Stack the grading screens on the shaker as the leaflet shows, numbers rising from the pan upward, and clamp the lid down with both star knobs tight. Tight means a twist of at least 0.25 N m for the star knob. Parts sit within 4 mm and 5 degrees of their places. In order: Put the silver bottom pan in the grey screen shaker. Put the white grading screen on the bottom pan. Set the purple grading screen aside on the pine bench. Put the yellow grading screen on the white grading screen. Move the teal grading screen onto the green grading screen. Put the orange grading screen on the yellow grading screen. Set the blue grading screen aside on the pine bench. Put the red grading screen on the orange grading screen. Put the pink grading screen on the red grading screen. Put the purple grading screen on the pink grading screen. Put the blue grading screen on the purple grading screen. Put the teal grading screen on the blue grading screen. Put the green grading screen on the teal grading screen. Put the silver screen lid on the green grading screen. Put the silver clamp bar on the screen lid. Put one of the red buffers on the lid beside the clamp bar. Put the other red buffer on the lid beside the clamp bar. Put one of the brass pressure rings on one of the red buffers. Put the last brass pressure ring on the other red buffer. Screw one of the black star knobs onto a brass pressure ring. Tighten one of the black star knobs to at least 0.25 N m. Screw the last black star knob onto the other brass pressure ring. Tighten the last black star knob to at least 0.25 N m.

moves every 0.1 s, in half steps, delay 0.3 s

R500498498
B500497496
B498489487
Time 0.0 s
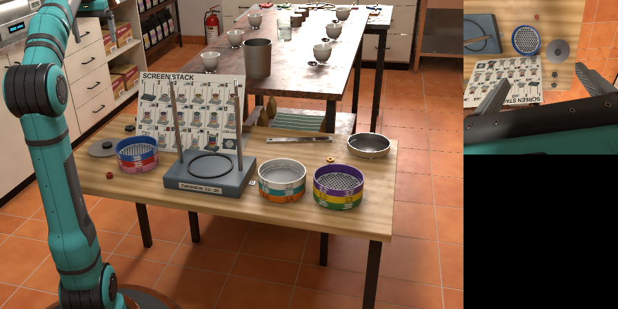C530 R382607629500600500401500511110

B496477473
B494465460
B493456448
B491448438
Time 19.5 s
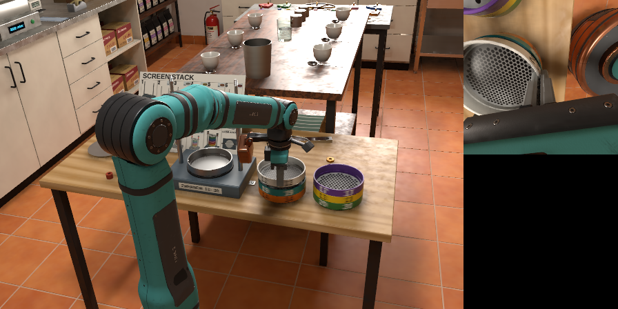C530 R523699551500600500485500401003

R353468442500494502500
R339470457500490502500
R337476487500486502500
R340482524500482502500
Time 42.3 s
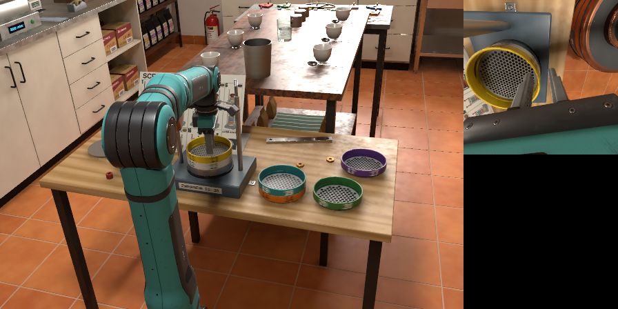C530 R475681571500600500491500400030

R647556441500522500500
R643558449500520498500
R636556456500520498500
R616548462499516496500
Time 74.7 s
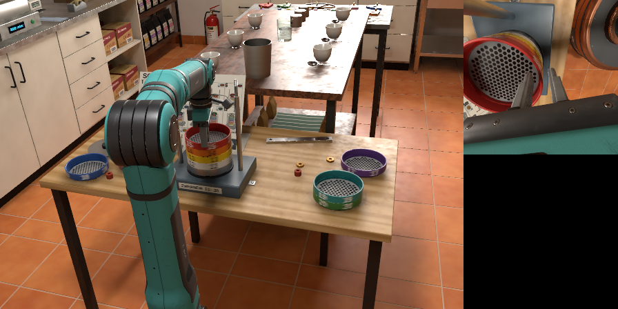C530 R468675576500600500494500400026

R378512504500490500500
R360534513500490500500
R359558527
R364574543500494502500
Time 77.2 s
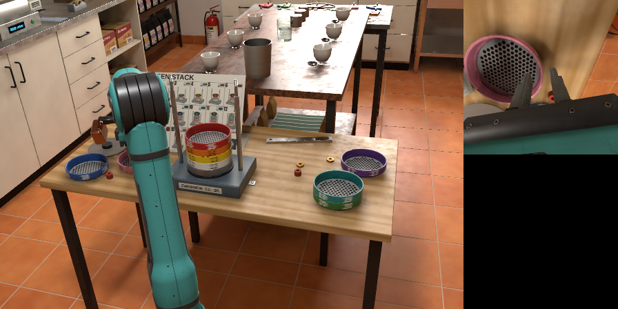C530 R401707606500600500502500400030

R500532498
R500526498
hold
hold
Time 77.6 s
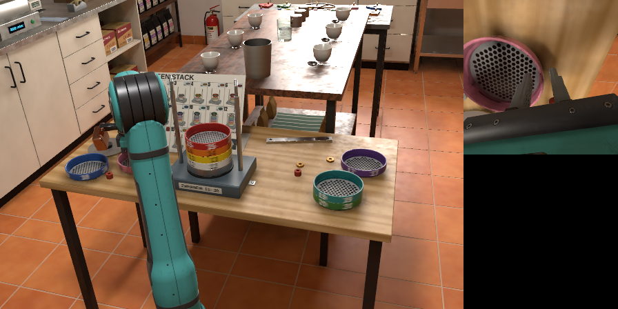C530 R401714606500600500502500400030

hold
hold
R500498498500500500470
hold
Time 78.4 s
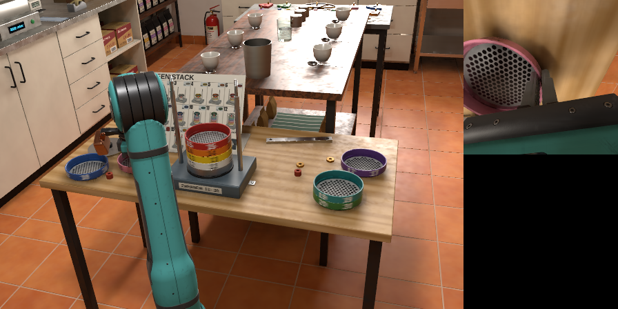C530 R401716606500600500502500400004

R500472496
R504448488
R511426474502498500500
R525410445502496500500
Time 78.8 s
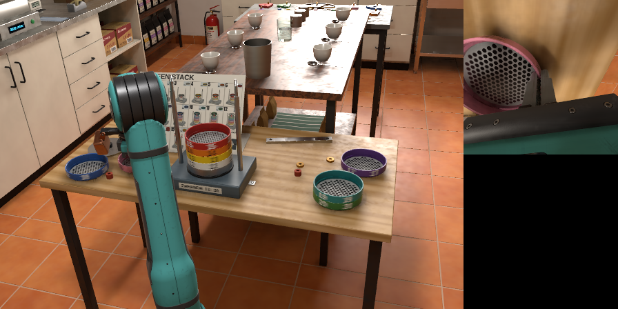C530 R401715606500600499502499400004

R540404415
R554402390500494500500
R563400378500492500500
R566398375500490500500
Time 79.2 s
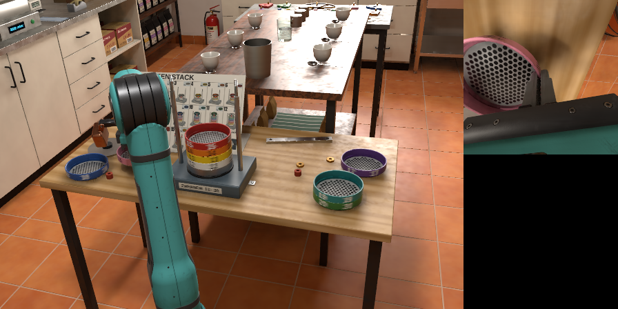C530 R405703600500600500504500400004

R569396376500490500500
R573398377500490500500
R581398380500490500500
R591402389500490498500
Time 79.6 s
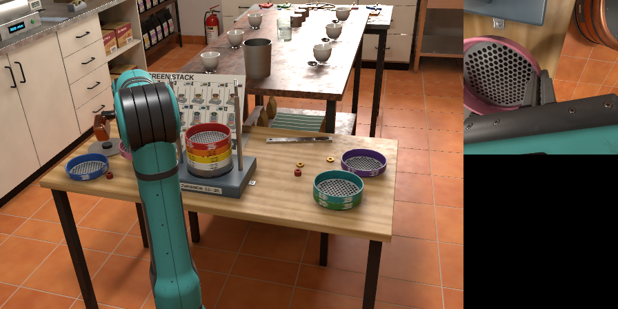C530 R415687580500600500509500400004

R606406401
R625422425500500498500
R642440451500508500500
R651464487500516498500
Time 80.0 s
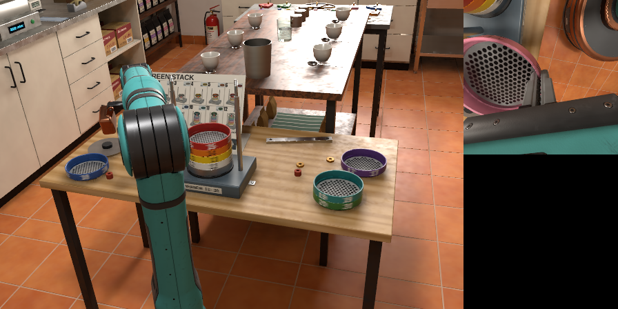C530 R429672563499600501514501401004

R653482520500518498500
R637498554498516496500
R615508577498512498500
R584516585500508498500
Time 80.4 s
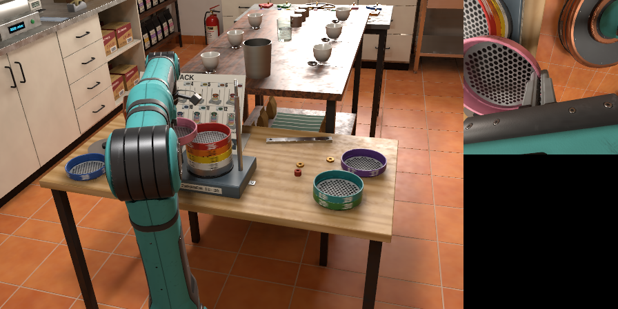C530 R451665558499600501508501400004

R559520580
R534520563
R521514544502500498500
R510508524
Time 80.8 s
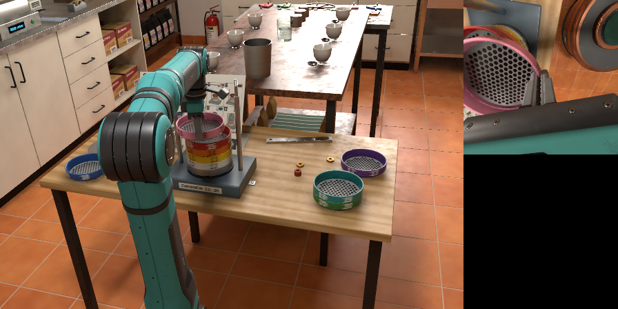C530 R467667570499600499502500400004

hold
hold
hold
hold
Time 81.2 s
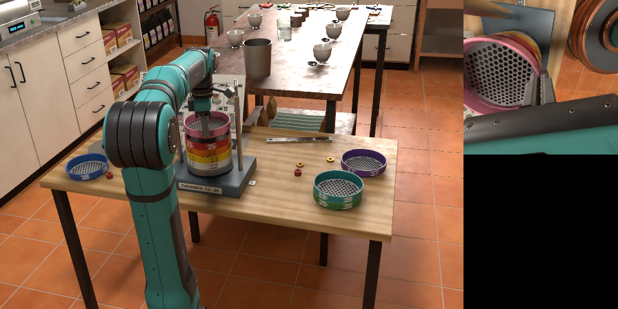C530 R469669576500600500502500400004

R498504498
R496510498
R496518498
R498520498
R500520496
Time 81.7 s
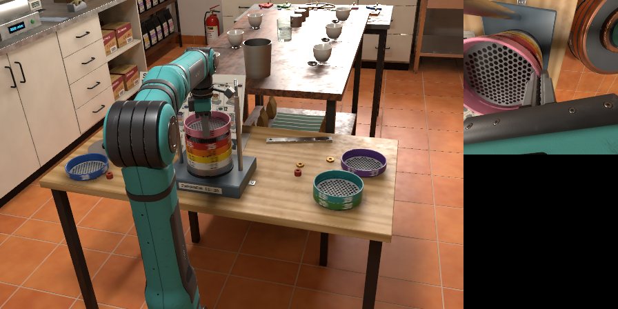C530 R469670576500600500502500400004

R500518496
hold
R500504498
hold
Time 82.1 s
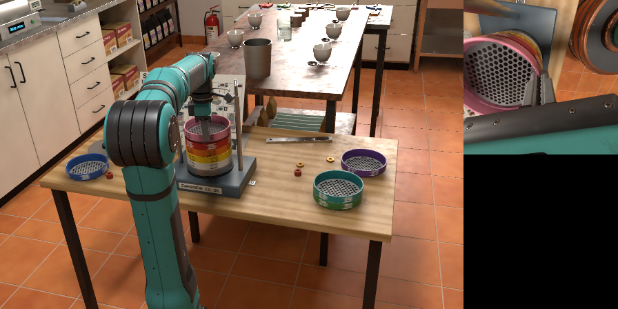C530 R469673576500600500502500400004

hold
R500498498500500500522
hold
hold
hold
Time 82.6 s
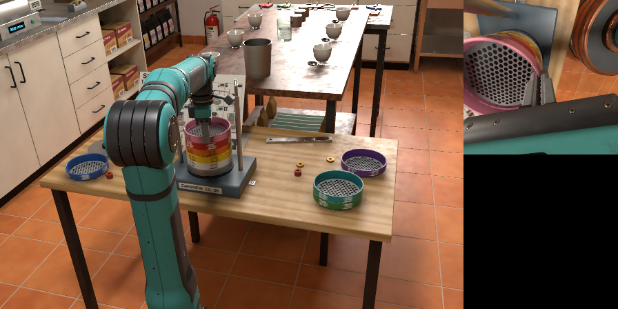C530 R469674576500600500502500400004

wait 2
R500486498
R500474498
R500454496
R504444494
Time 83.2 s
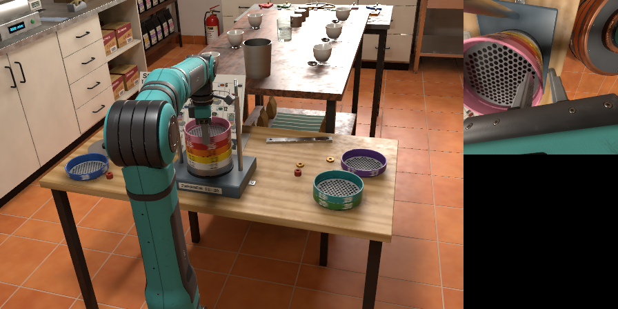C530 R469674576500600500502500400026

R516444480500498500500
R537458463
R570482442500494500500
R600508427500494500504
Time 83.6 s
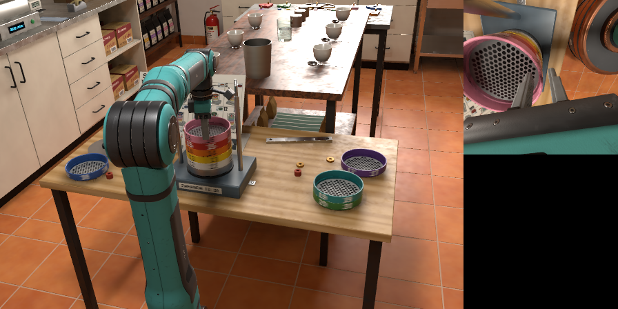C530 R469668576500600500503500400026

R631530431500492500500
R651544445
R664552471500494498500
R669556491
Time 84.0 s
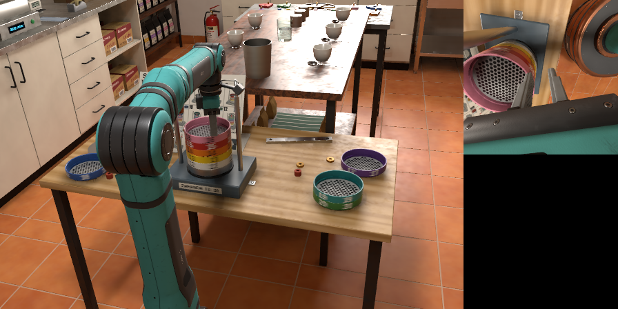C530 R481665567499600500505500400030

R672556506
R671556514
R673556520498502498500
R673556524500504498500
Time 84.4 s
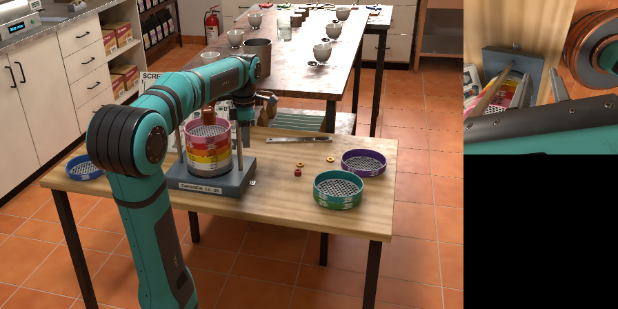C530 R506674563499600501509501400030

R672556530500506498500
R672556533500506498500
R672554538500508498500
R672552540500508498500
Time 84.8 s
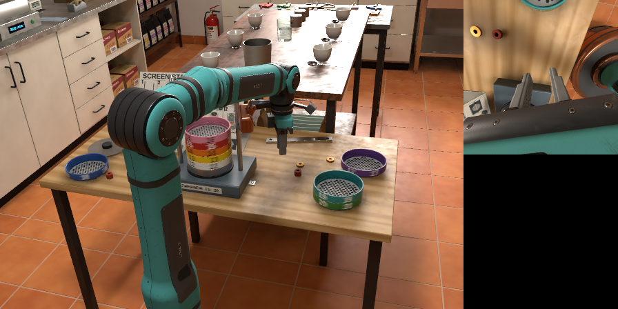C530 R533683566499600500507500400030

R670552540500510498500
R667554540500510498500
R659556539500510498500
R648554539500510496500
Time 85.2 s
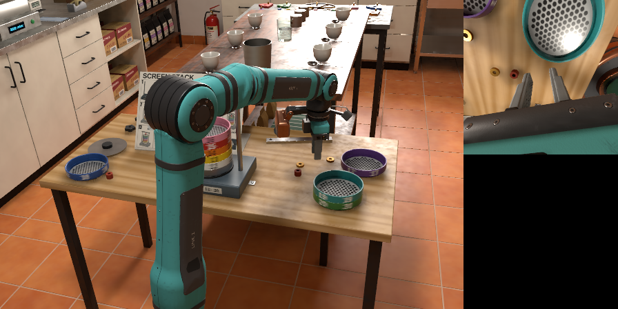C530 R564692573499600500503500400030

R626548535500510496500
R603540530500508498500
R575528522500506498500
R551518516500504498500
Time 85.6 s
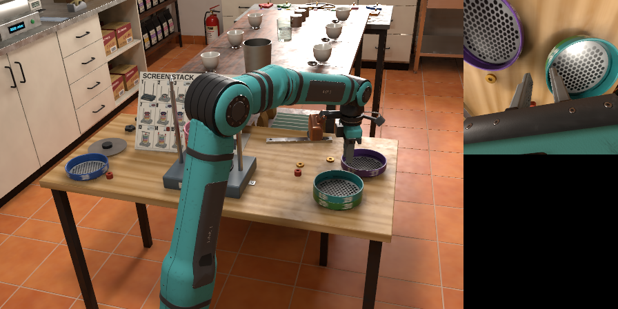C530 R586700579499600500498500400030

R526510509
hold
hold
hold
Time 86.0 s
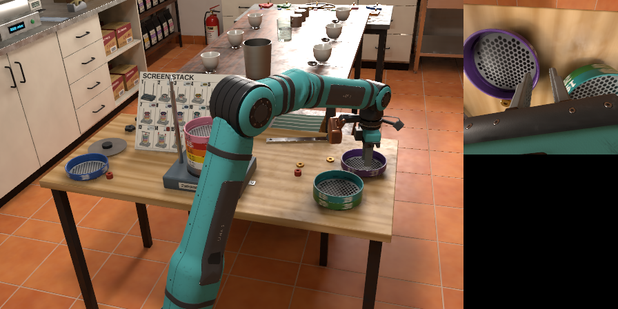C530 R598705582499600500494500400030

hold
hold
hold
R496496500
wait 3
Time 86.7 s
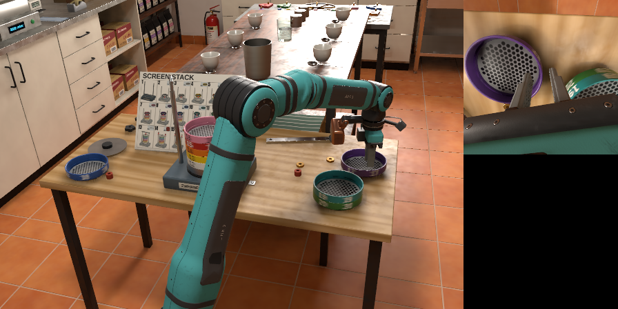C530 R599705583500600500494500400030

hold
R498508500
R498518500
R498530500
R500536500
R500538500
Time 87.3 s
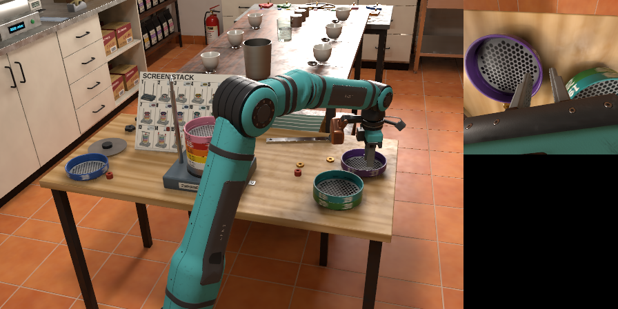C530 R599706583500600500494500400030

R498538500
R498534500
R498526500
R498516498
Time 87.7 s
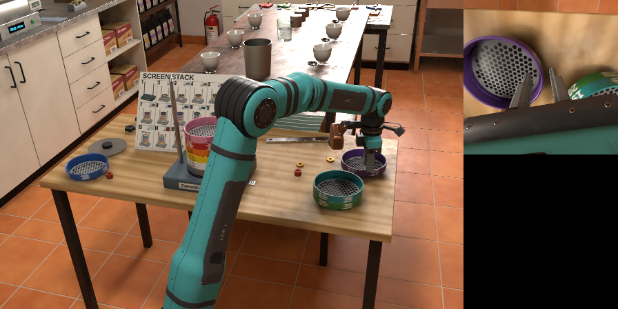C530 R599712583500600500494500400030

hold
hold
hold
R500498500500500500470
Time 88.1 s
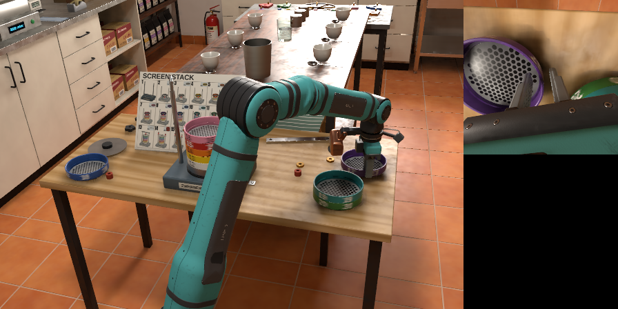C530 R599716583500600500494500400030

hold
hold
hold
R498494500
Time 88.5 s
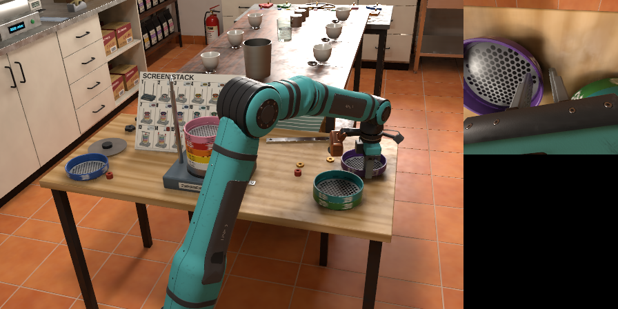C530 R599717583500600500494500400008

R498486498
R496470498
R486444495
R471422488502498500500
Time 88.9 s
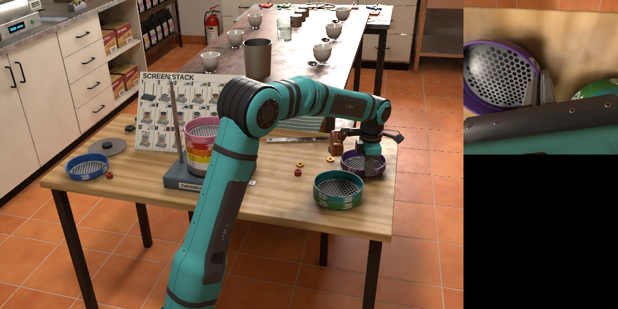C530 R599717583500600500494500400003

R438406474502496500500
R406400459502492500500
R377406446500488500500
R361416435500486500500
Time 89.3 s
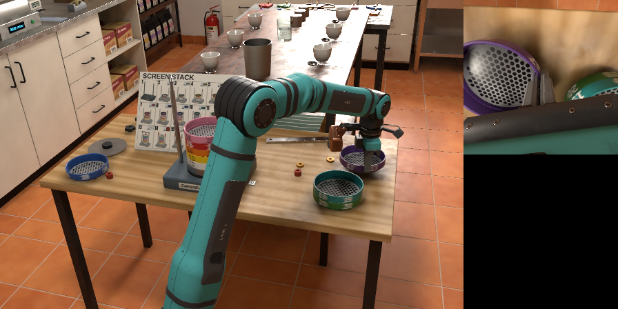C530 R596708582500600500495500400003

R357430429500484500500
R352438424500482502500
R350444422500480502500
R348446422500480502500
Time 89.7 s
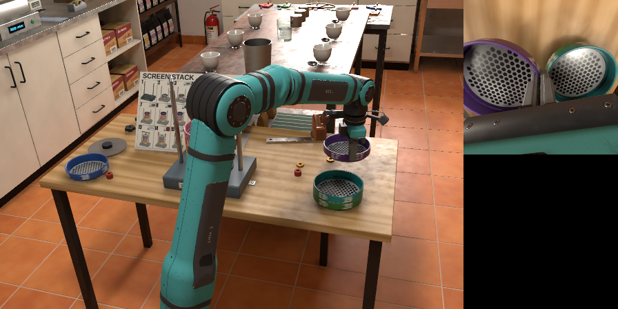C530 R578694573501600500501500400003

R347446426500480502500
R349444427500478500500
R349440427500478502500
R350438426500478502500
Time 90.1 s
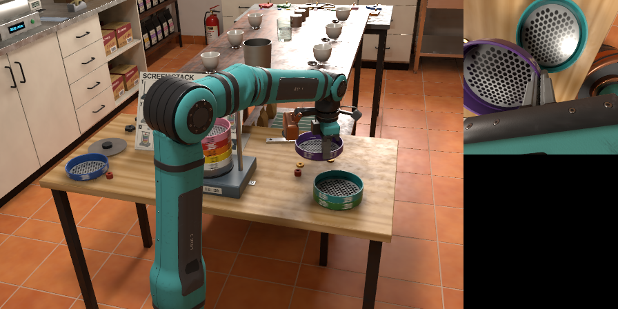C530 R554685561500600500512500401003

R352434427500480502500
R350432432500480502500
R348430441501480502500
R344430456501482502500
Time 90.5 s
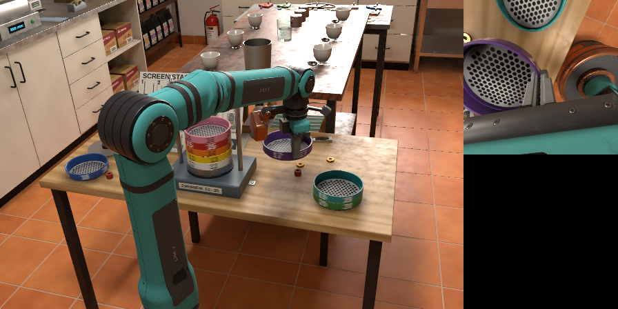C530 R530676550500600500524500403003

R341434484502486501500
R340440513499490502500
R345452548499498502500
R352464577501508503500
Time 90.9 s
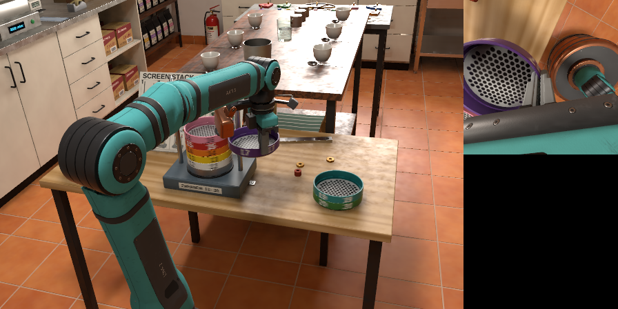C530 R506665541501600500534500406003

R369480603501524503500
R387496617501536503500
R414510620501548503500
R436520613501556502500
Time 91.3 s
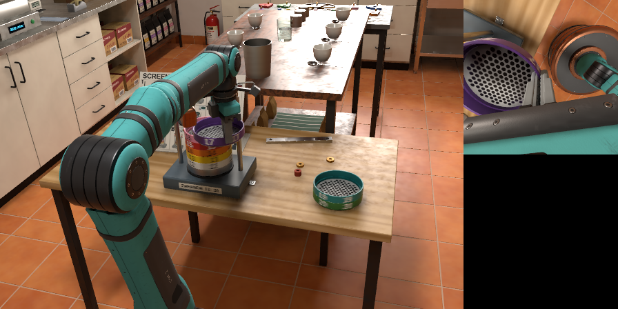C530 R482658549501600500534499406003

R461522594503556503500
R476520575504550503500
R487516551502538500500
R495512534502528500500
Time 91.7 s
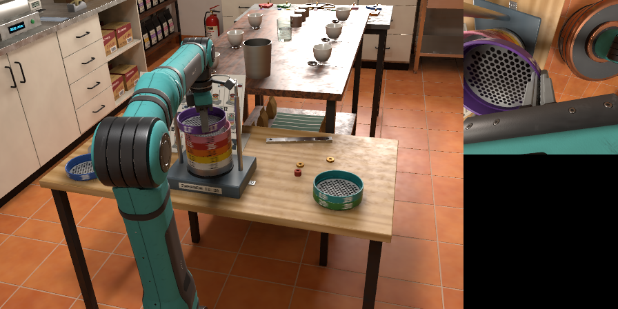C530 R468660567501600499509499400003

hold
hold
R500498502
hold
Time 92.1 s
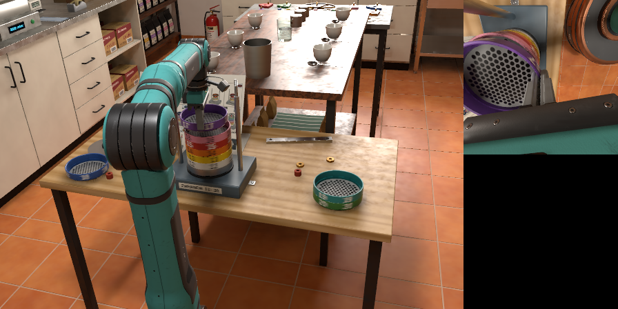C530 R466663576500600500488500401003

hold
hold
hold
hold
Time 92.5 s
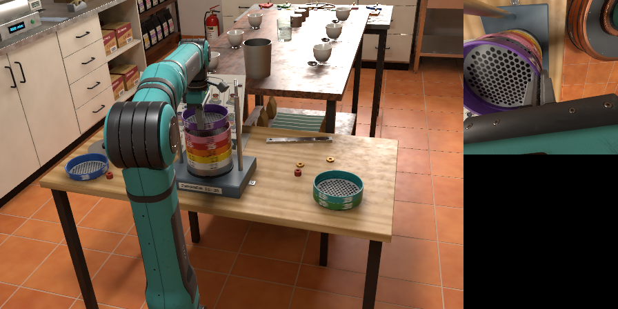C530 R466663577500600500486500401003

R501496496
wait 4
R502504498
R504512497
R504518497
R502522498
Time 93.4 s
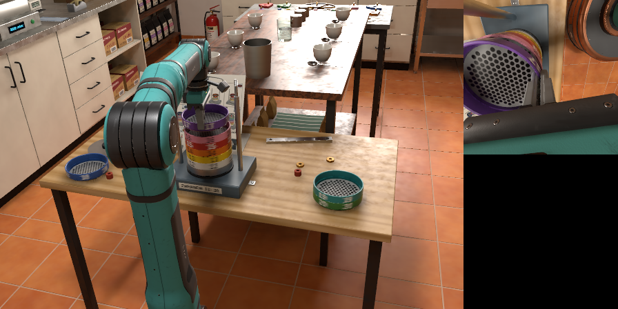C530 R466663576500600500486500401003

R500520498
R499520496
hold
hold
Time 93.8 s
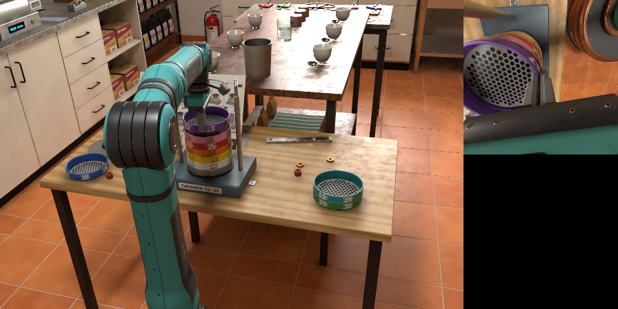C530 R467666576500600500486500401003

hold
hold
R500498498500500500523
hold
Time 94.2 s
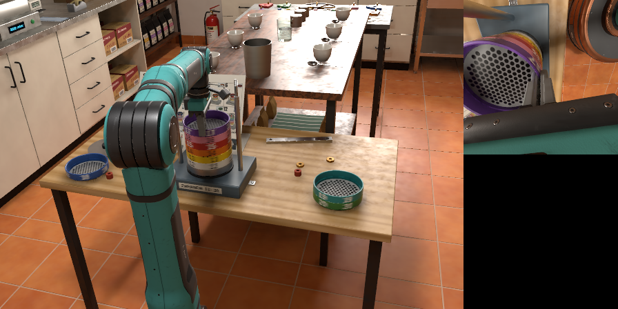C530 R467669576500600500486500401003

hold
hold
hold
hold
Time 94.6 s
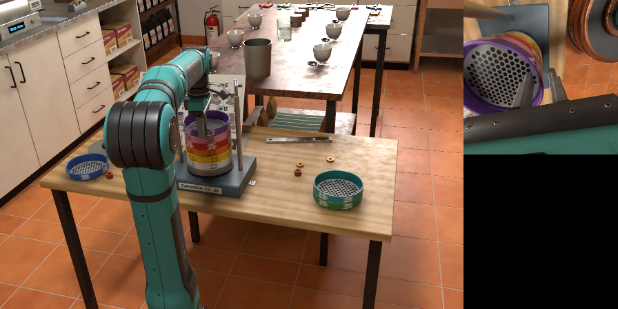C530 R467669576500600500486500401026

R500486498
R500474498
R500456498
R496444499
R480440499500498500500
R456444502500496500500
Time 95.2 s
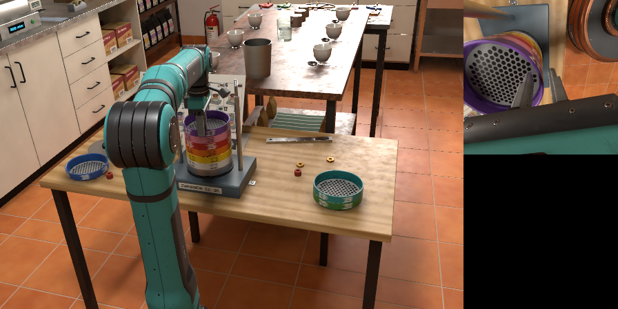C530 R467666576500600500486500401026

R418466506500492500500
R385490512500490500504
R359520518500488500500
R348542523500488500500
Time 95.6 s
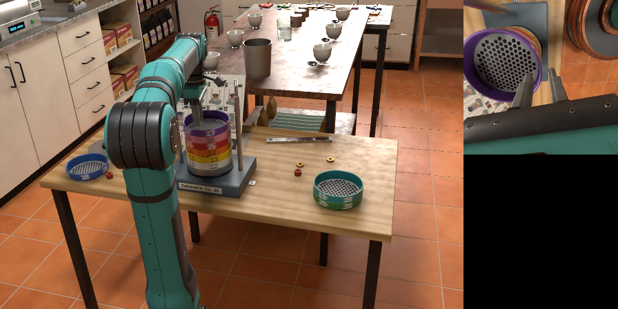C530 R461657577500600500488500401026

R344560526500488502500
R344570530500488502500
R345578531500490502500
R345580532500490502500
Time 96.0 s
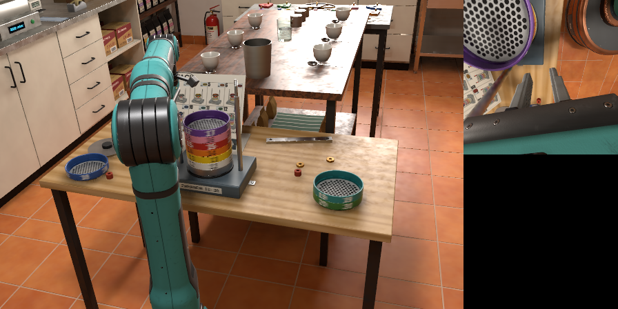C530 R438662580501600500494500400030

R347582532500490502500
R346582530502490502500
R348582530502490502500
R348582530502490502500
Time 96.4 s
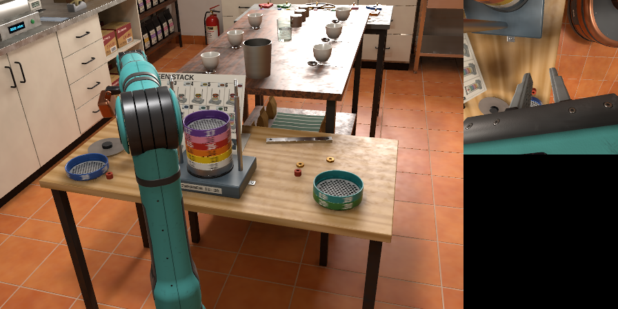C530 R414675586501600499500499400030

R347582532500490502500
R349580532500492502500
R354576532500492502500
R366570529502492502500
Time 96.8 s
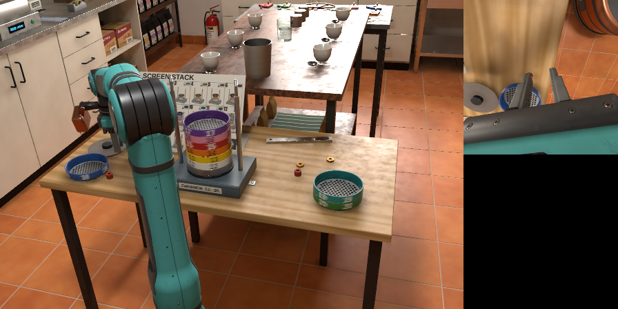C530 R386690592501600500506500400030

R386560525
R406550518502494502500
R432534513
R455522507
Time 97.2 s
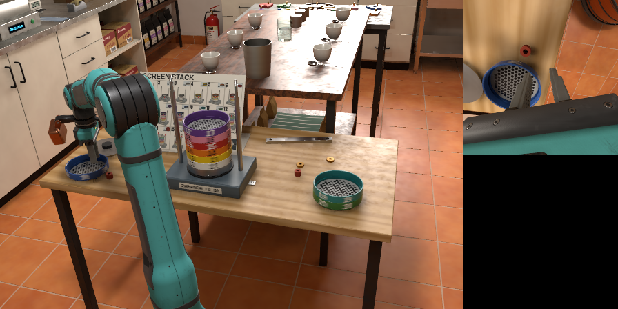C530 R367700596501600500509500400030

R475510503500498502500
R488504501
hold
hold
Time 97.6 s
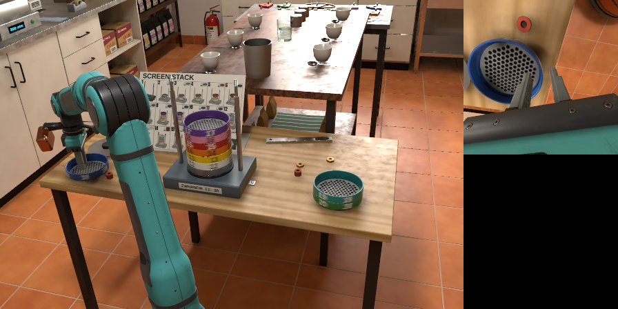C530 R358705598500600500511500401030

hold
R500506498
R500516498
R500530498
R500536498
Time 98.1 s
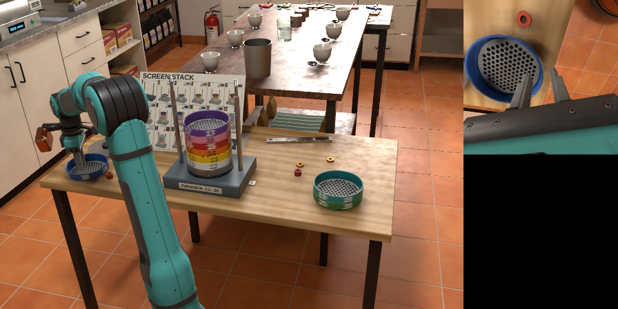C530 R358705598500600500512500401030

R500540498
R500540498
R500534498
R500526498
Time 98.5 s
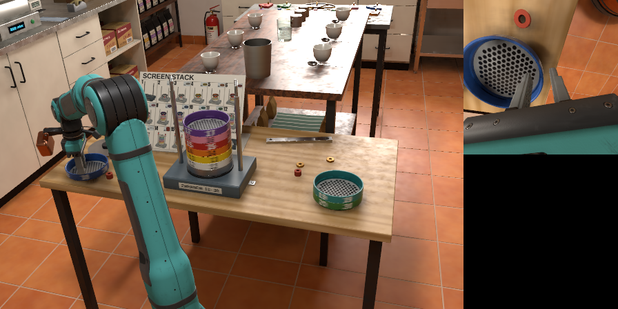C530 R358711598500600500512500401030

hold
R500506496
hold
hold
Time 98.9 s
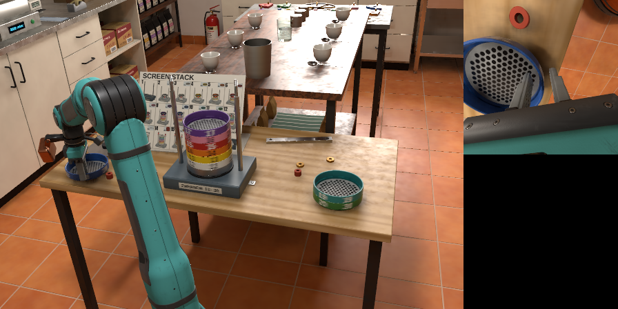C530 R358716599500600500512500401030

hold
R500498498500500500470
hold
hold
hold
